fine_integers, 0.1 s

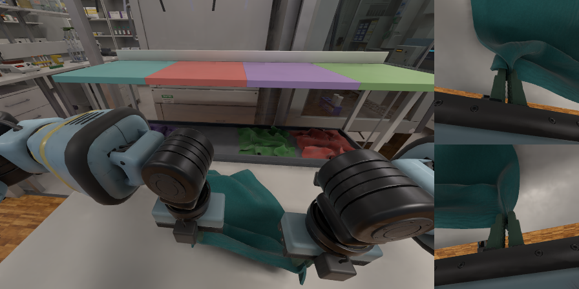R 359 -135 882, 6 0 -100, 0 -100 0, 7. L 383 67 883, 6 0 -100, 0 -100 0, 6. Base. Head 6 35. Camera 232 9 1224, 81 8 -58, 10 -99 0
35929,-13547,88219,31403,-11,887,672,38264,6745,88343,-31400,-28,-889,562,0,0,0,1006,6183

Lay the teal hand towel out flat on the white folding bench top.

33938,-13551,86066,31395,-17,-14,775,36240,6800,86171,-31465,-34,-67,419,3,6,0,1004,6185
